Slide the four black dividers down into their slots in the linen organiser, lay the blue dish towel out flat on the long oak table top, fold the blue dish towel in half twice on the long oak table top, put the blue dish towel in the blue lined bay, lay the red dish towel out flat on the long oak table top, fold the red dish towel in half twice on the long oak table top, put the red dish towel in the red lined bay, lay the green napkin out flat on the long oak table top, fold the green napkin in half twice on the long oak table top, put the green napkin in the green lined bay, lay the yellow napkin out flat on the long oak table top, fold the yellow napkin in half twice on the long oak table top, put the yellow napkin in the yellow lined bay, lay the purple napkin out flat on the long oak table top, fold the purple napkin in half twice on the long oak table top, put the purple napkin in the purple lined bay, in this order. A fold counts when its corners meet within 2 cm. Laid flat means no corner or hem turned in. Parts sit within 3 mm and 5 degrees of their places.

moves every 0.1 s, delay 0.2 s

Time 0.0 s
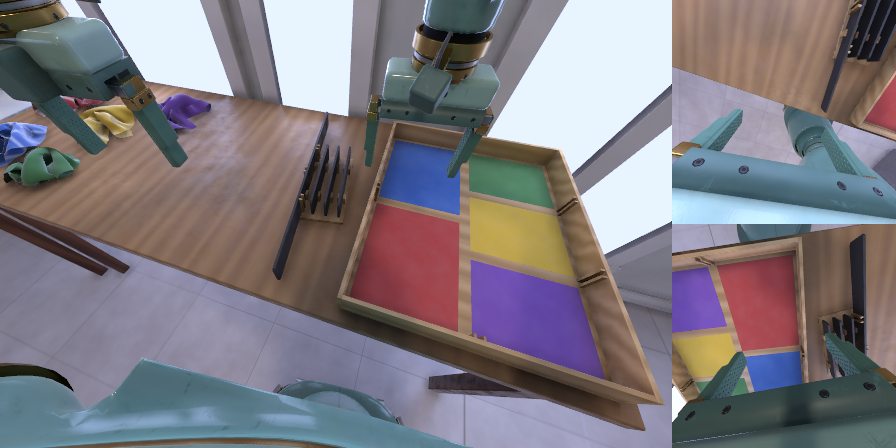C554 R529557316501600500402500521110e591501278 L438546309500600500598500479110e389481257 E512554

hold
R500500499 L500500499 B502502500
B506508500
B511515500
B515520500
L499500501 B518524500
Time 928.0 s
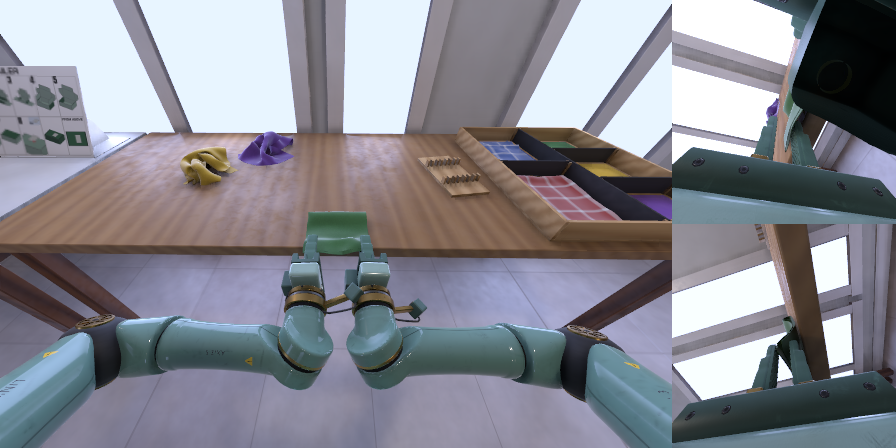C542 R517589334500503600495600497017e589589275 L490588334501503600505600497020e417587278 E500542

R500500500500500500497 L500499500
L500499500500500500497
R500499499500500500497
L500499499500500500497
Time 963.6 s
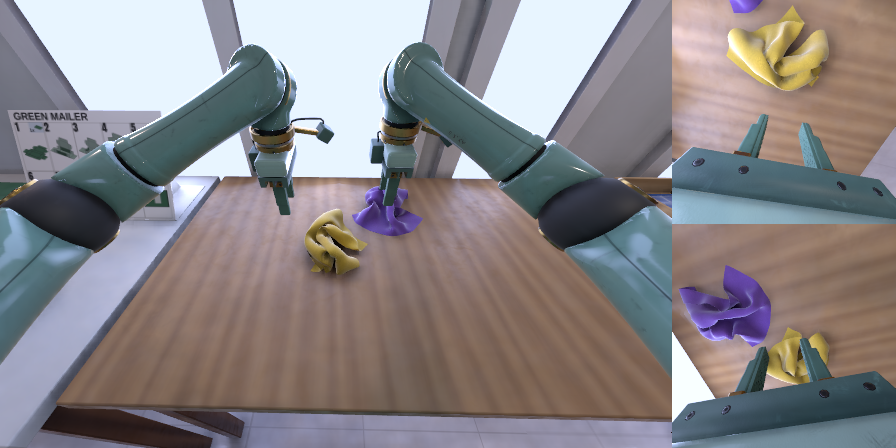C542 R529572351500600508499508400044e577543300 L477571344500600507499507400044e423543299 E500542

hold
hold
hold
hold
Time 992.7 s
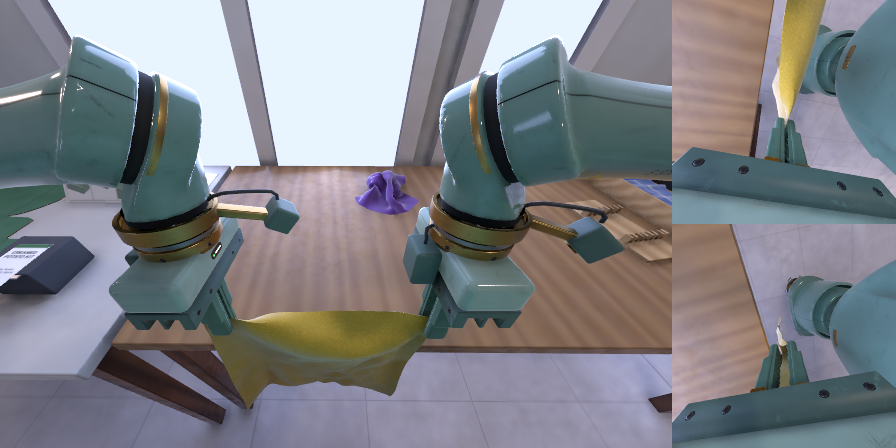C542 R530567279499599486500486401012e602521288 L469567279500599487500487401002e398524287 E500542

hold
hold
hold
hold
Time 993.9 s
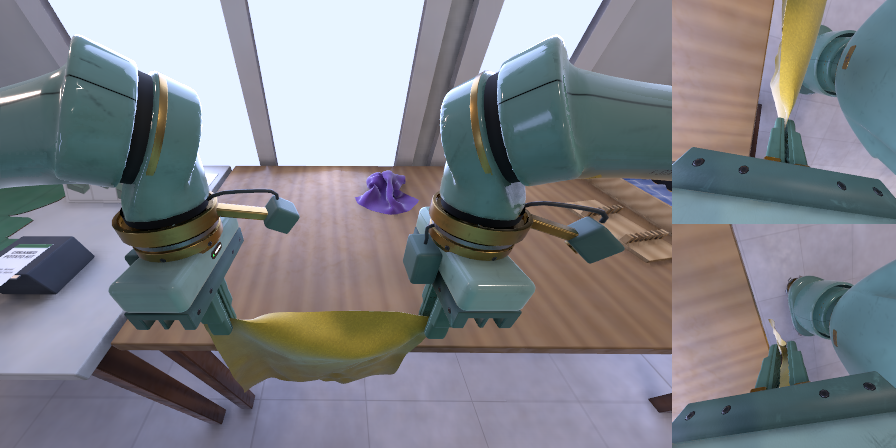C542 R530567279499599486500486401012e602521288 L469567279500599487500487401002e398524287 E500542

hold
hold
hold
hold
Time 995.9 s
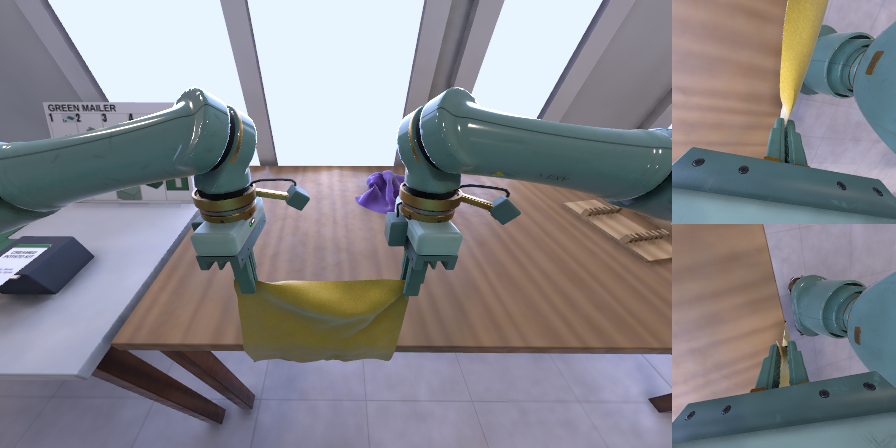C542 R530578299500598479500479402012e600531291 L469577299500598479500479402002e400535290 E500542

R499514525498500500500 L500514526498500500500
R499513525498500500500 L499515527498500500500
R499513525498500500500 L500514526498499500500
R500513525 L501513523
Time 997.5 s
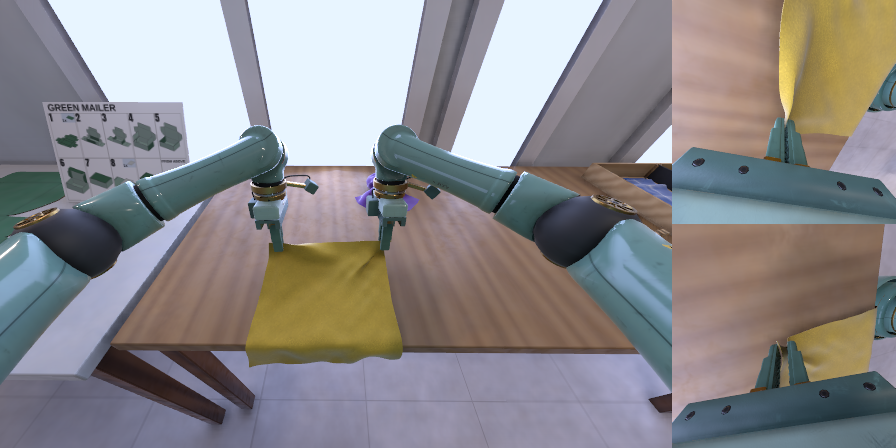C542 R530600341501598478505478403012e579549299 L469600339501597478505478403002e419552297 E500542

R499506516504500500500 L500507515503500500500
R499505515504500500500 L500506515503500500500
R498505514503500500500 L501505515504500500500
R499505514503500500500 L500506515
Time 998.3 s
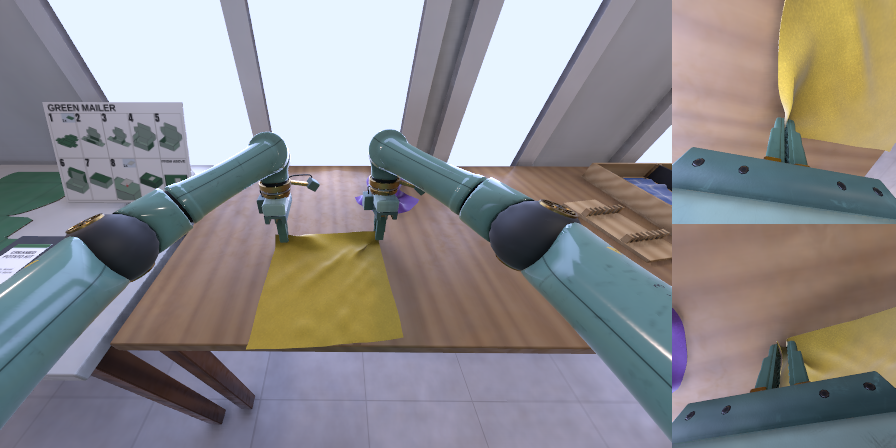C542 R530606355501599485505485401012e566552300 L469606352501599485505485401002e429556299 E500542

hold
hold
hold
R501501500 L500500501
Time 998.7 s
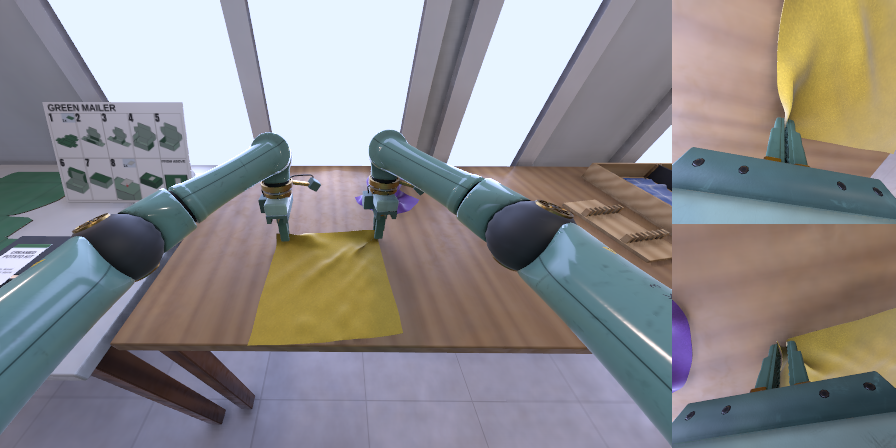C542 R530607356500599486506486401012e564552301 L469607353500599486505486401002e431556299 E500542

R501502501500501500500 L500501503
R501503501500502500500 L500502506500502499500
R501503502 L500503508
R502504502501502500500 L500503509501502500500
R501505502501503500500 L500504509501503501500
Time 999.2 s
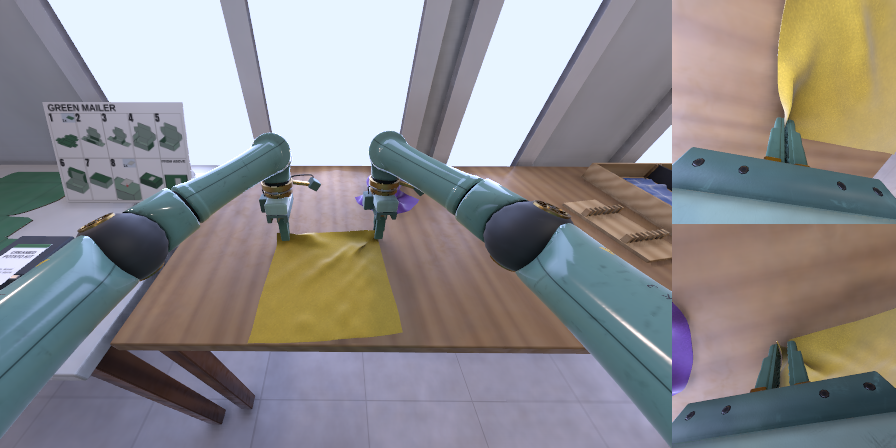C542 R530608357500599486504486401012e564552301 L469607355501599486504486401002e433556299 E500542

R501505502 L499503507
R501504501500501499500 L499502504
L500500502
R500499500500500500500
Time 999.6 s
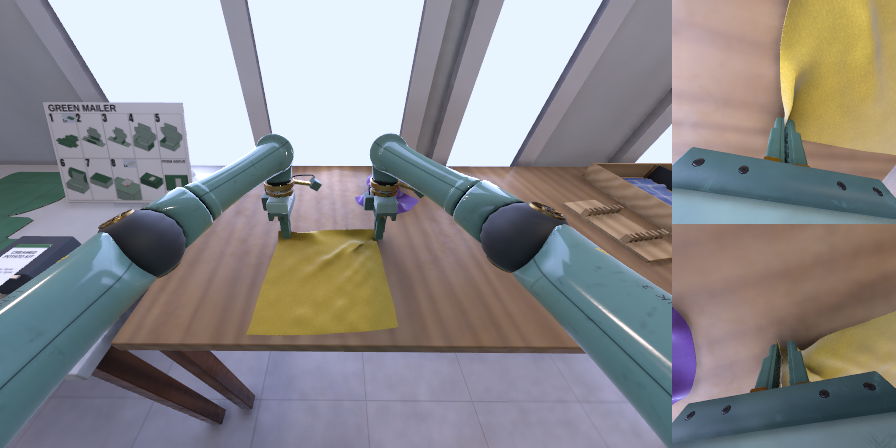C542 R531610358499599486501486401012e562553301 L469609359500599486501486401002e439555300 E500542

L500499499500501500500
hold
hold
R500499499
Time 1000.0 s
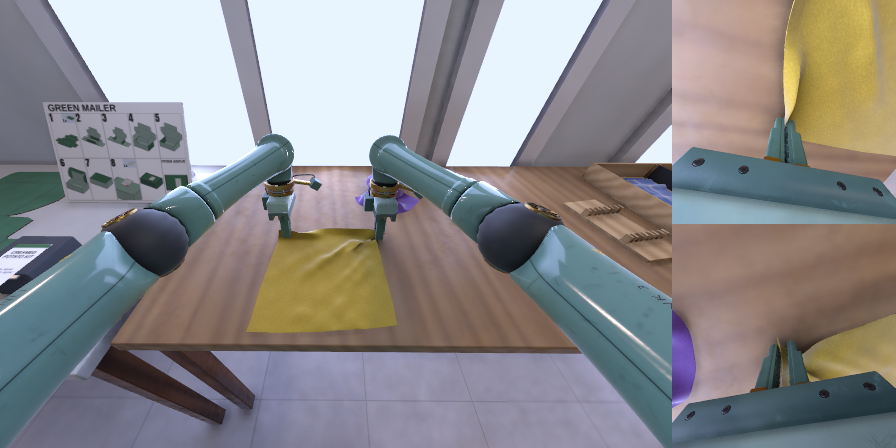C542 R531610358500599486501486401012e562553300 L469609359500599487500487401002e439555300 E500542

R500499499500500500528 L500499500500500500538
hold
hold
L500499499
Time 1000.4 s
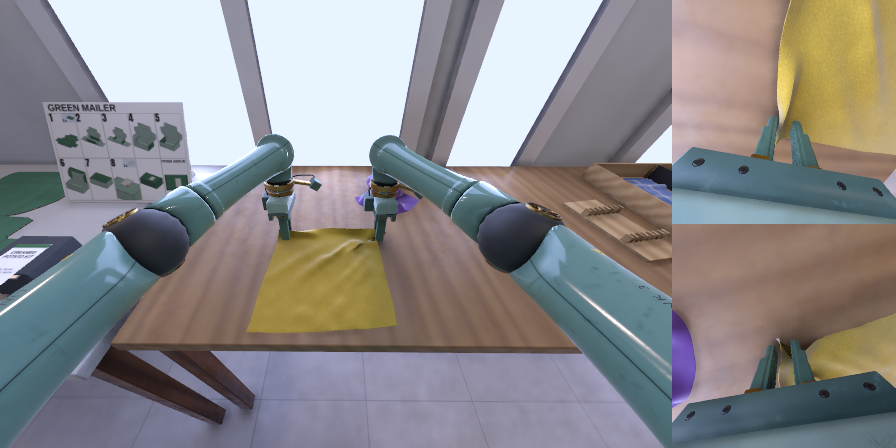C542 R531610358500599486501486401036e562553300 L469609359500599486500486401035e440555300 E500542

hold
hold
R500499500502500500500 L500500500502500500500
R500499500504500500500 L499500501504500500500
R499499500506500500500 L498500501506500500500
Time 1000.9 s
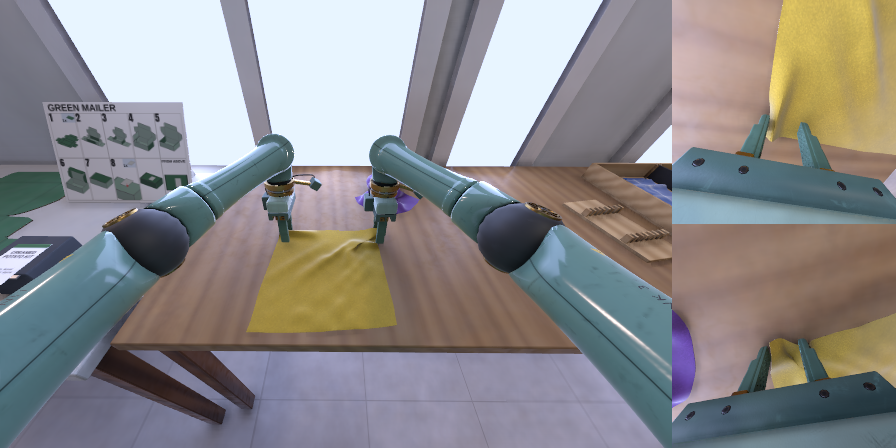C542 R531610358500599486501486401040e562553300 L469609359500599486500486401040e440555300 E500542

R499499501509500500500 L499500502509500500500
R498499501510500501500 L499500502511500500500
R498498502510500501500 L499499503510500499500
R498498504509500500500 L499500504508500499500
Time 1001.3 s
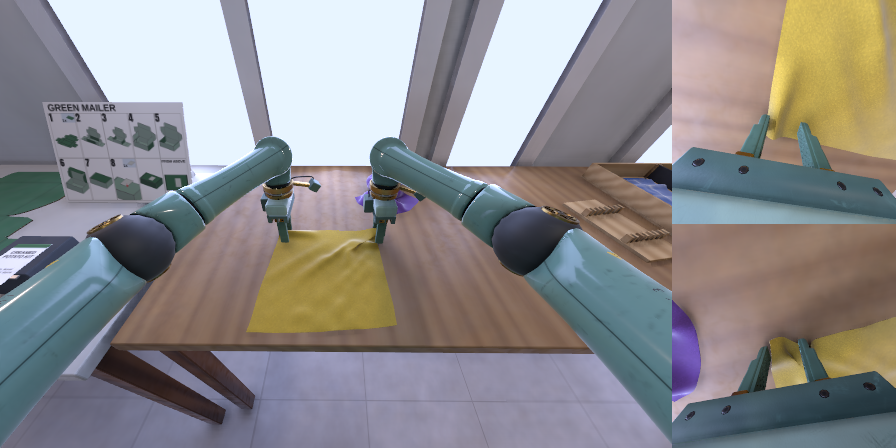C542 R530610359500600496501496400040e569554300 L468610360499600496500496400040e433557299 E500542

R499499507506500500500 L499500506506500500500
R500500510504500500500 L498499508505500500500
R500500511504500500500 L499499509504500500500
R500500511504500500500 L499499509503500500500
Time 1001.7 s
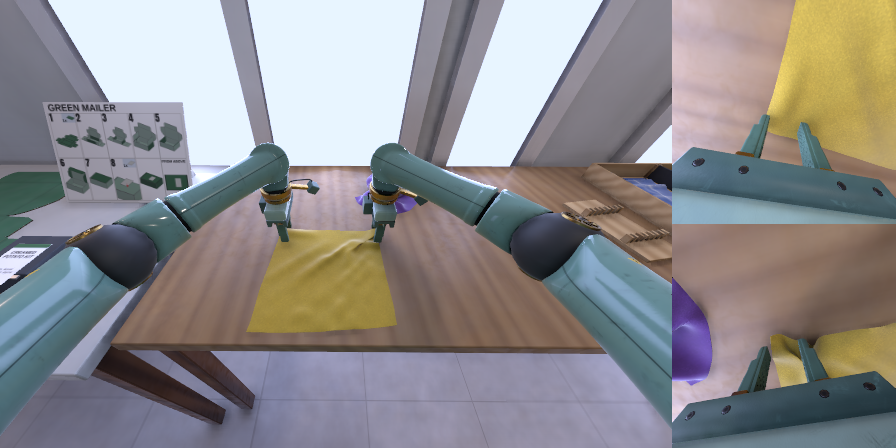C542 R530610361500600508500508400040e574555299 L468610362500600508500508400040e427559298 E500542

R500499511503500500500 L499499509503500500500
R500499511503500500500 L499499509503500500500
R501499511 L499499508502500500500
R501499511502500500500 L500499508502500500500
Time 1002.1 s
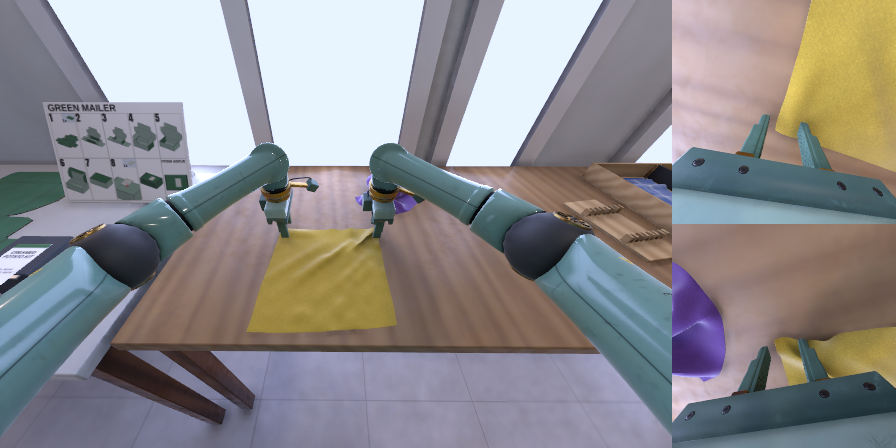C542 R530610366500599513501513401040e571555299 L467610366500599513500513401040e428559298 E500542

R501499511502500500500 L499499508
R501499510 L499499508502500500500
R501499509502500500500 L500497508502500500500
R502494508 L499493507
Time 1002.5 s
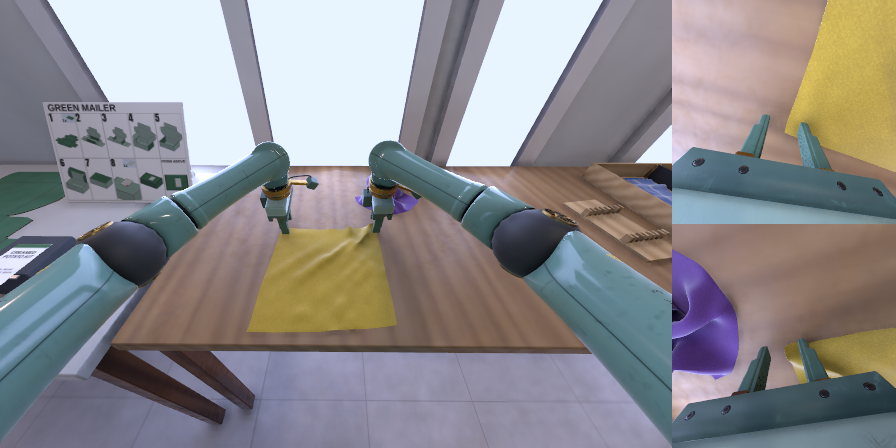C542 R530610371500599516500516401040e567554300 L467610370500599516500516401040e431558299 E500542

R502488506 L498487505
R502483504 L498483504501500500500
R502481502 L498481504
R502485501 L498485503
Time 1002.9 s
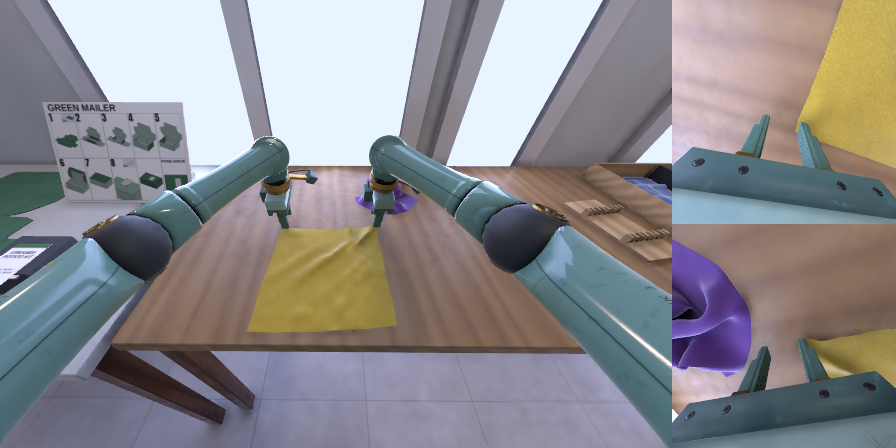C542 R531608375500599517500517401040e563552300 L466607373500599517500517401040e433556299 E500542

R501490501 L499490501
R500495500 L500495500
hold
hold
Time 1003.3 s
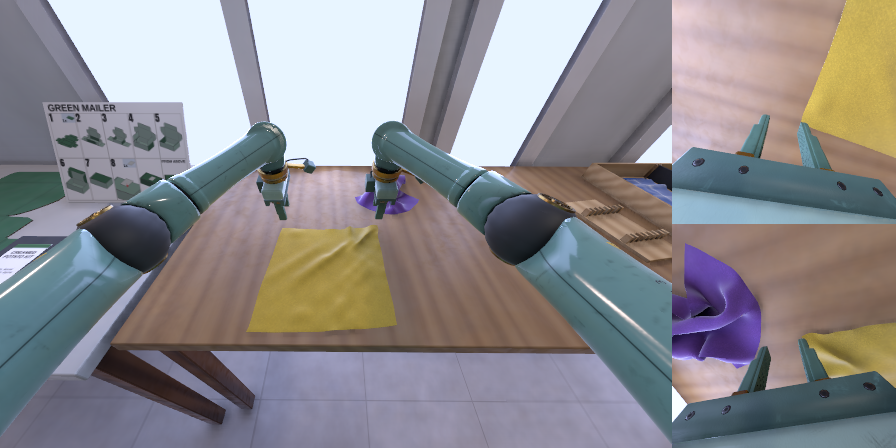C542 R532601376500598517500517402040e563549301 L466601375500598518500518402040e434553300 E500542

hold
R499502498 L500502498
R498505496 L501506497
R495510494499500500500 L502511495499500500500
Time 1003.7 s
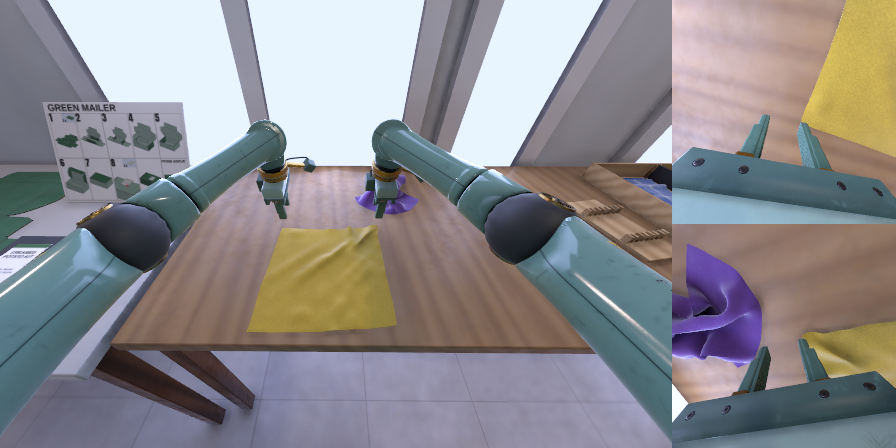C542 R532601376500598517500517402040e563549301 L466601375500598518500518402040e434553300 E500542

R494513493 L502514493498500500500
R495513494499500500500 L501514494
R498512496499500500500 L501512497499500500500
R499510498499500500500 L501510499
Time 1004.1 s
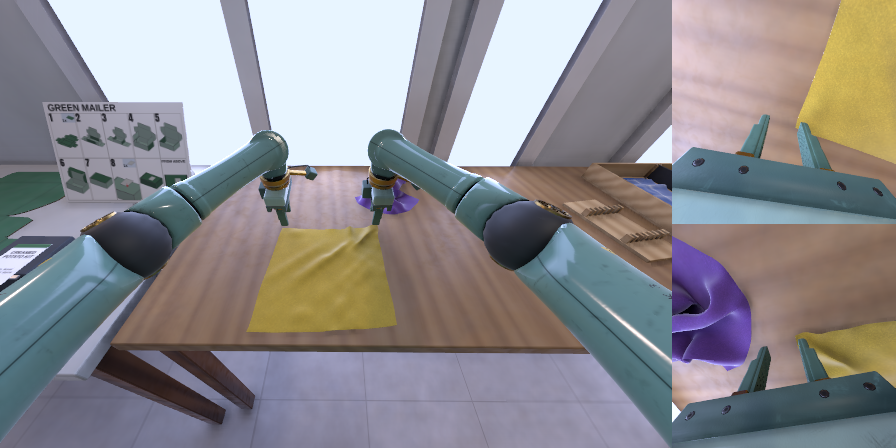C542 R529606373500599516500516401040e564552301 L466606373500599516500516401040e433555300 E500542

R500509499499500500500 L501508499499500500500
R499507500499500500500 L500506499
R499504500 L500503499
hold
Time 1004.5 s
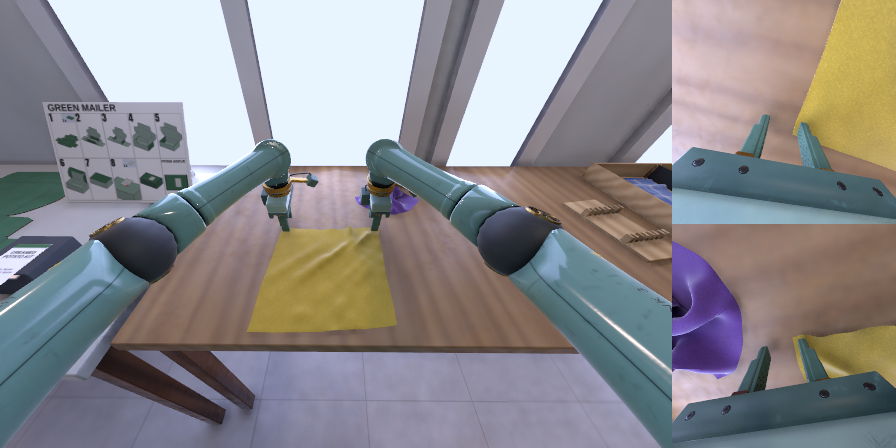C542 R529611373500599515500515401040e562554300 L467610373500599515500515401040e434557299 E500542

hold
R500503500 L499503500
R501503501 L498503500
L496503500
R502503502 L494503501
R502503503 L494503501
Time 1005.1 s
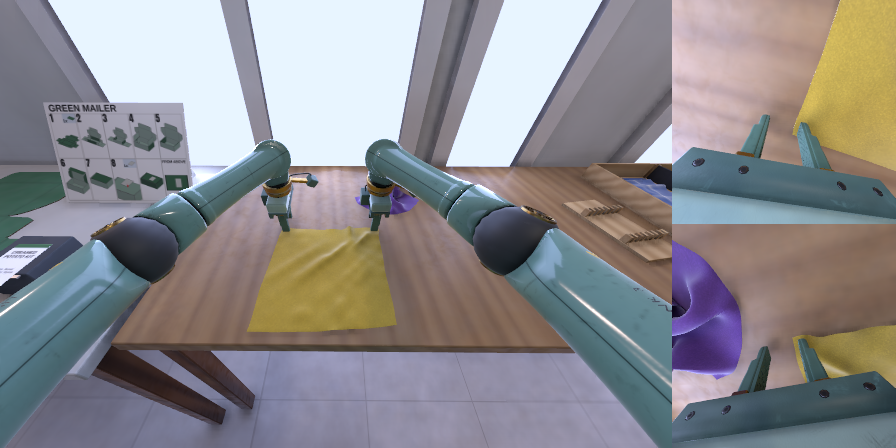C542 R529611373500599514501514401040e560554301 L467610373500599515500515401040e435558300 E500542

R502503504 L494502501
R502503504 L494502502
R502501503 L495501502
R502495502 L496495501
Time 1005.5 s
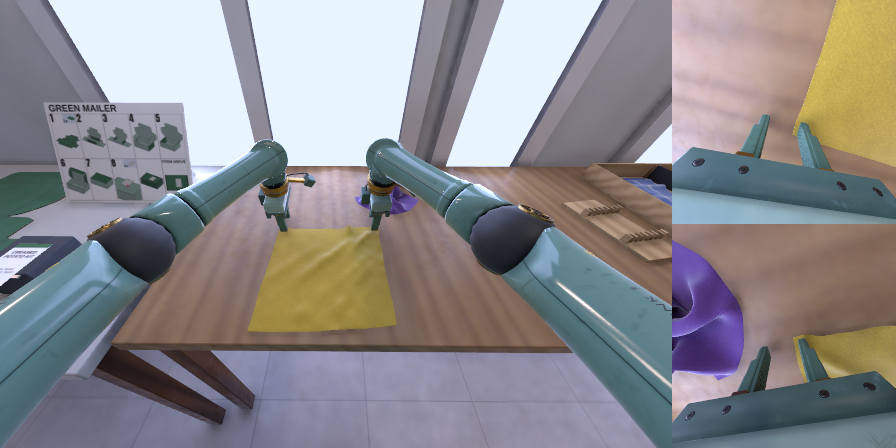C542 R529611374499599514501514401040e559553301 L465610373500599514500514401040e434558300 E500542

R501487502 L497487501
R500482500 L499482500500500500500
R501482499 L499482499
R501487499 L500487500
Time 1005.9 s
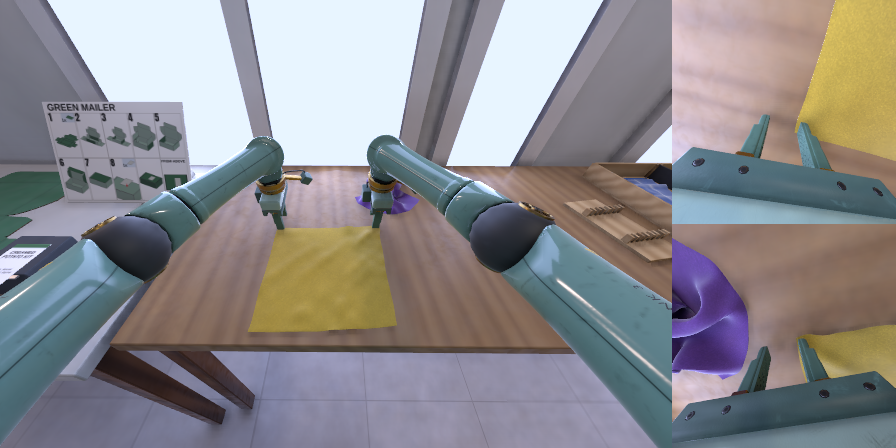C542 R530608374500599514501514401040e559552300 L463608373500599514500514401040e433556299 E500542

R500492500 L500492500
R500496500
L500498500
hold
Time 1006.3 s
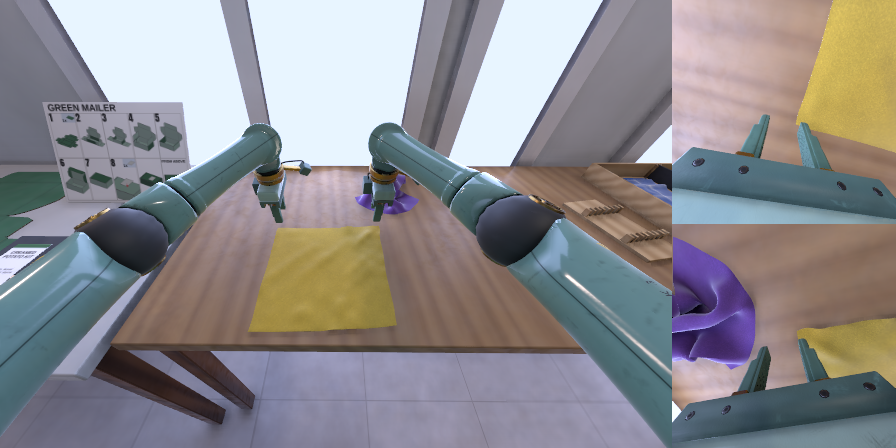C542 R530603375500599514501514401040e560550301 L463602373500599514500514401040e433554300 E500542

hold
L500499499
hold
hold
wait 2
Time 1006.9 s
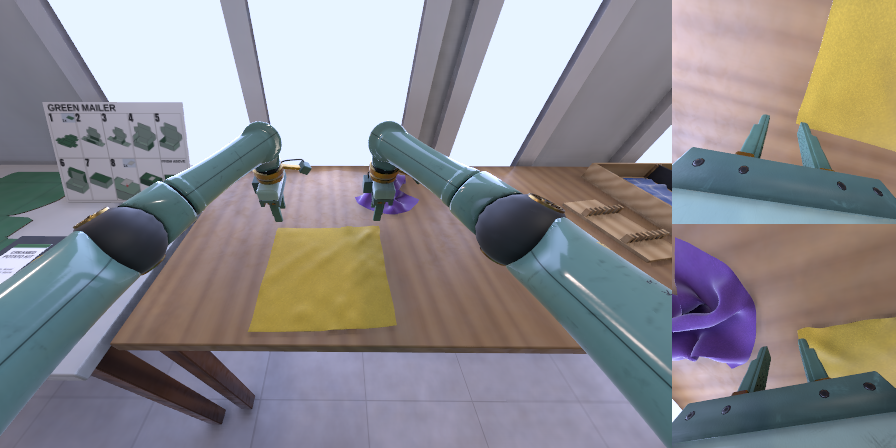C542 R530603375500599514500514401040e560549301 L463602373500599514500514401040e433554300 E500542

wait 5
R500499499
hold
R500500499500500500504 L500499499500500500504
R500501497499500500500 L500501497499500500500
R499503494497500500500 L501503494498500500500
R498506489495500500500 L503506490495500500500
R497509485493500500500 L504509485493500500500
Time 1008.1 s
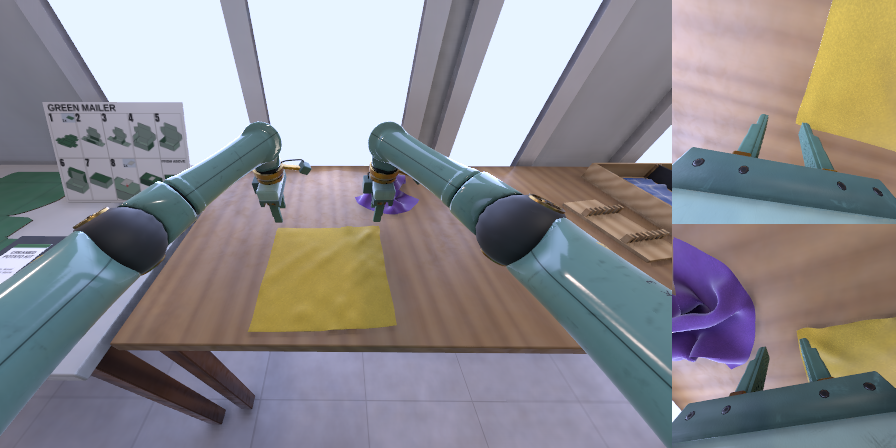C542 R530603374500599514500514401044e560550301 L463602373500599514500514401044e433554300 E500542

R497510483492500500500 L504510482492500500500
R496510483493500500500 L504510482492500500500
R497509488495500500500 L503510487494500500500
R500508493497500500500 L502509493497500500500
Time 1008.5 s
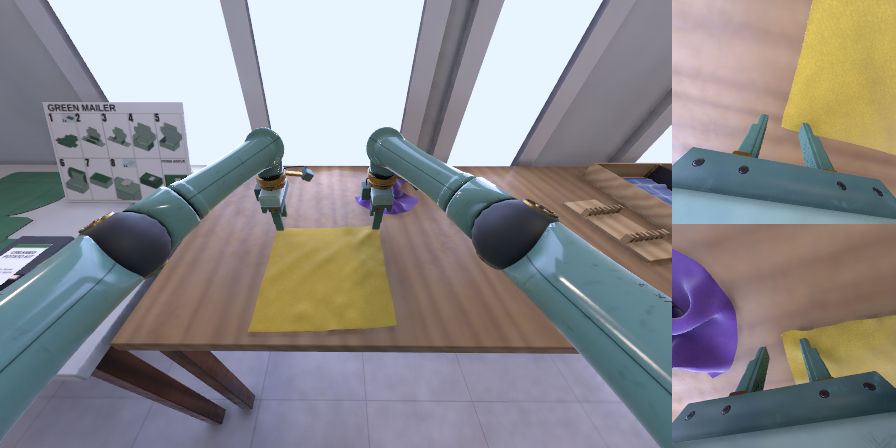C542 R529607368500600504500504400044e559551300 L464606367500600505500505400044e433556299 E500542

R499507496 L500508497
R500507498499500500500 L500507499
R500506499 L500505500
R499504499 L500503499
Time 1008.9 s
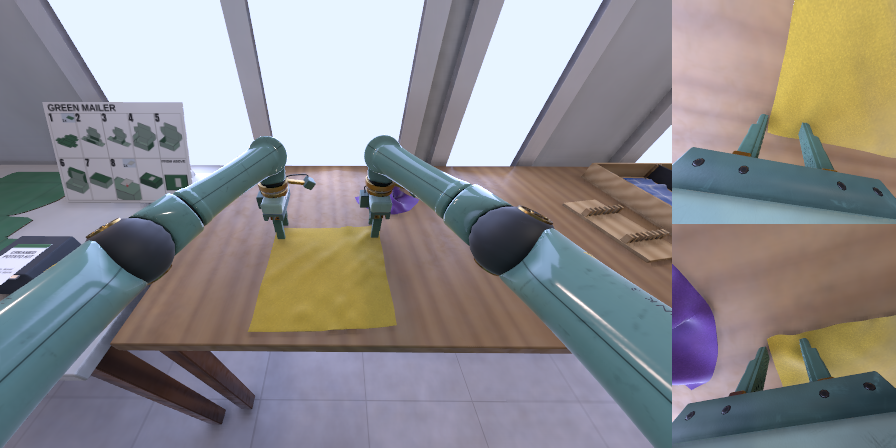C542 R528611365500600499501499400044e559554300 L465610364500600499500499400044e434558299 E500542

L500503499
hold
hold
R500503500500500500497 L500503500500499500497
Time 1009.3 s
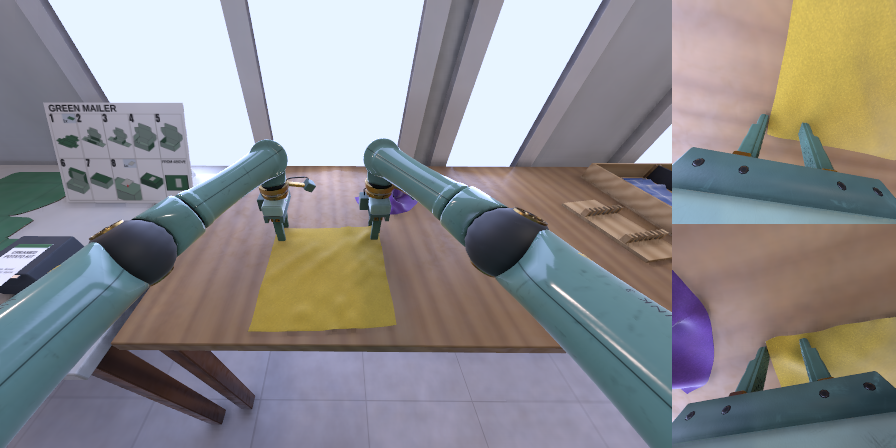C542 R528612365500600498501498400044e558554300 L465611364500600499500499400044e434558299 E500542

hold
R500503500501500500497 L500503500500500500497
hold
R500503501500500500497 L500503501500500500497
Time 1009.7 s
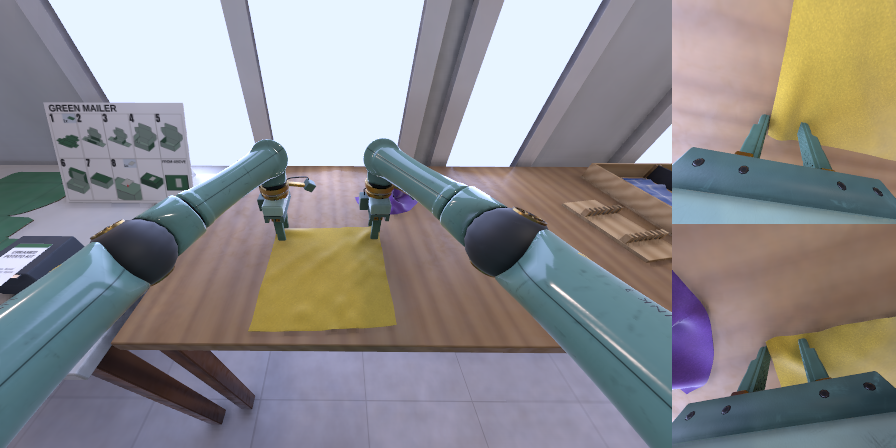C542 R528612365500600498501498400038e558554300 L465611364500600498501498400038e434558300 E500542

hold
R500503501500500500497 L499503501501500500497
hold
R500503501501500500497 L499503500500500500497
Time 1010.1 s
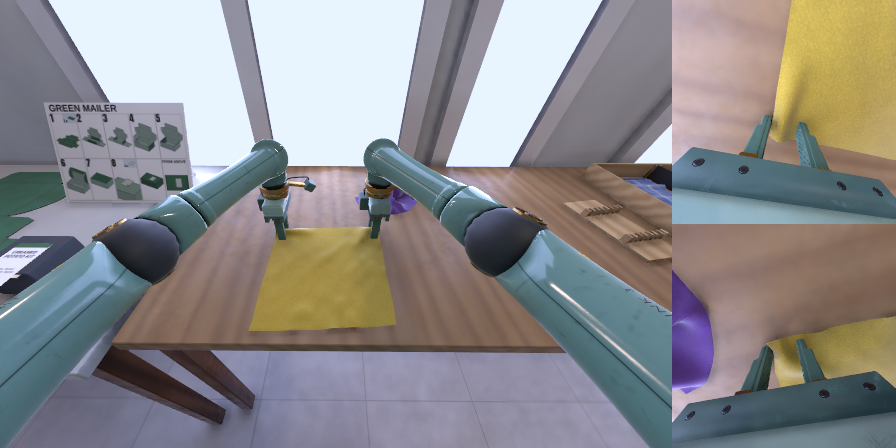C542 R528612365500600498501498400032e558554300 L465611364500600498500498400033e435558300 E500542

hold
R500503501500501500497 L500503501500500500497
hold
R500503501501500500497 L499503501501500500497
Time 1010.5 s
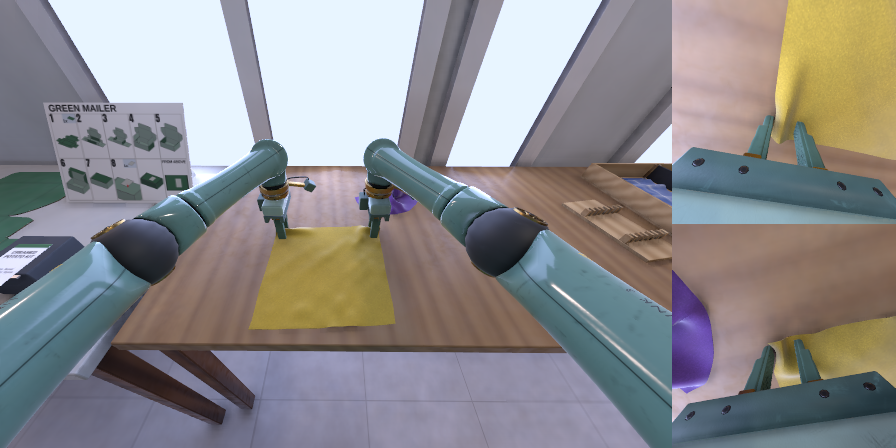C542 R528612365500600498501498400027e558554300 L465611364500600498500498400027e435558300 E500542

hold
R500503500500500500497 L499503500500499500497
R500503500500500500500
R500503501501500500497 L500503501500500500497
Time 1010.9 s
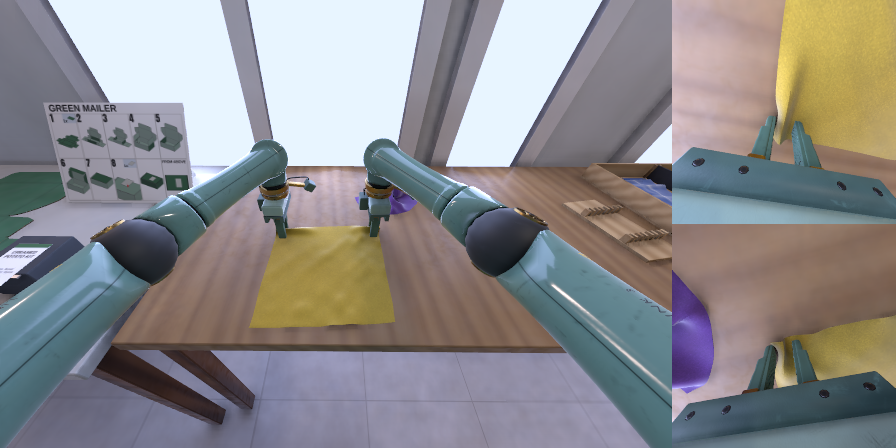C542 R528612365500600498500498400021e558554300 L465611364500600498500498400021e435558300 E500542

hold
R500503501500500500497 L499503500501500500497
hold
R500503500500500500497 L499503500500500500497
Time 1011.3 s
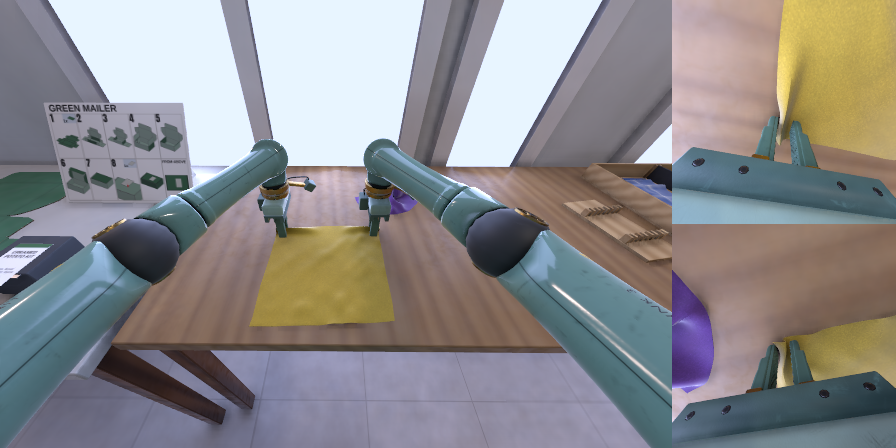C542 R528612365500600499500499400015e558554300 L465611364500600498500498400016e435558300 E500542

hold
R500503501500500500497 L500503501500500500497
hold
L499503501500500500497
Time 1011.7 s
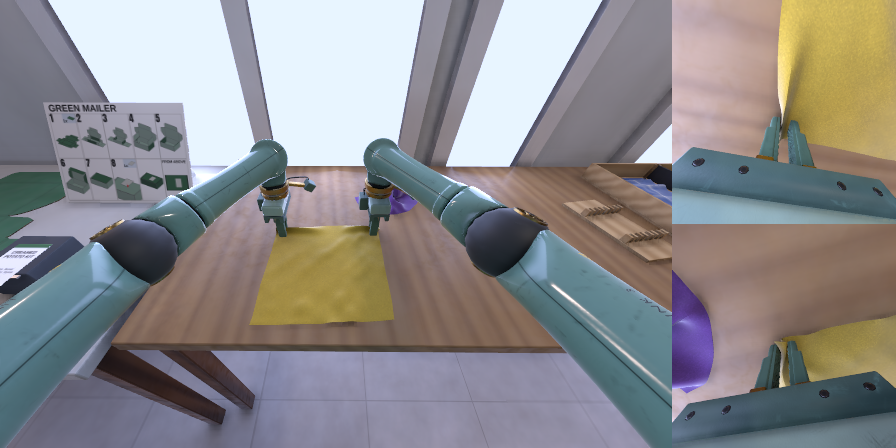C542 R528612365500600498501498400010e558554300 L465611364500600498500498400009e434558299 E500542

R500503500501500500497
L499503500
hold
L499503500500500500497
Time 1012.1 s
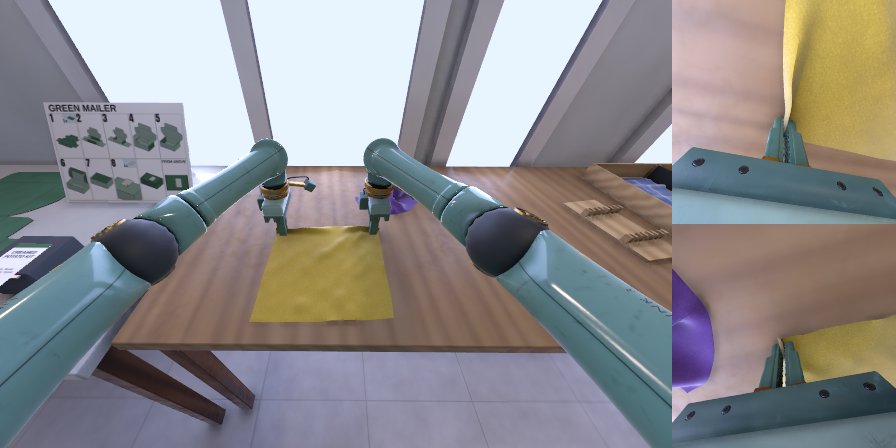C542 R528612365500600499501499400006e558554300 L465611364500600498500498400004e435558299 E500542

hold
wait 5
R500501499 L499501499500499500500
R500499498 L499498497501499500500
R500493497502499500500 L499493496502499500500
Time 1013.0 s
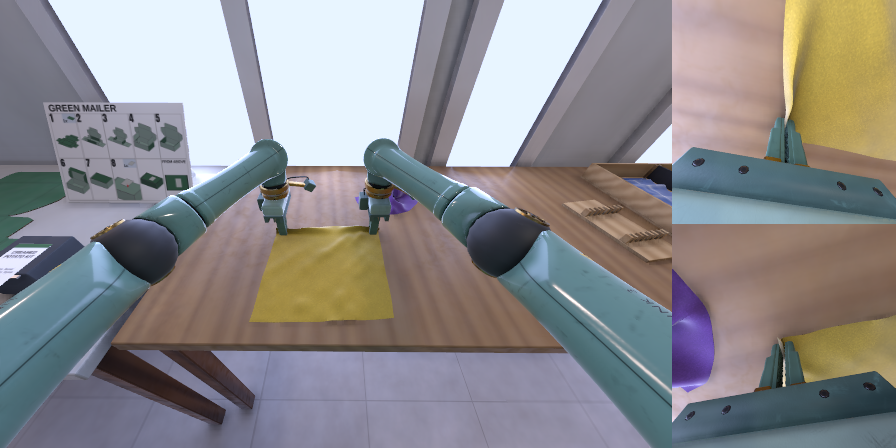C542 R528612365499600499501499400006e558554300 L465611364500600499500499400002e435558299 E500542

R500488496503499500495 L499487495503499500500
R500485494503499500500e518495500 L499485494503499500500
R499484493503499500500 L499486493503499500500
R500484492504499500500 L499485492503499500500
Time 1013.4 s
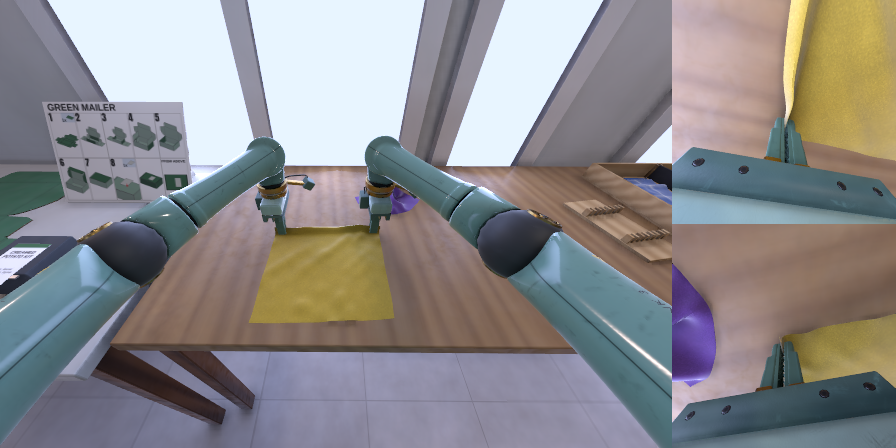C542 R528609364500600501501501400002e563555300 L465608363500600502502502400002e430559298 E500542

R500484490504499500500 L499484491504499500500e482493497
R501482488505500500500 L500482489505500500500
R501481486506500501500 L501481486506500500500
R500483485506500501500 L501482485506500500500
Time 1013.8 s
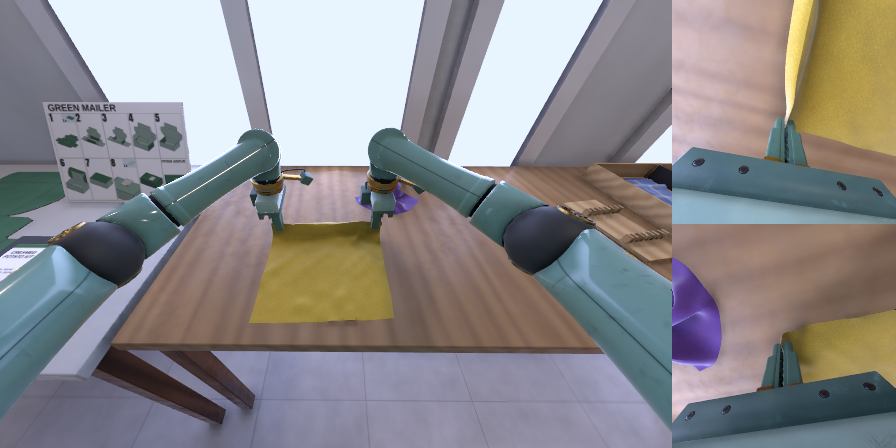C542 R528602361500600508503508400002e572553300 L465602360499600507503507400002e422557297 E500542

R499484484506500500500 L500483484506500500500
R499484481506500500500 L500485482507500500500
R500485479507500500500 L500486480507500500500
R501489477507500500500 L500489477507500500500
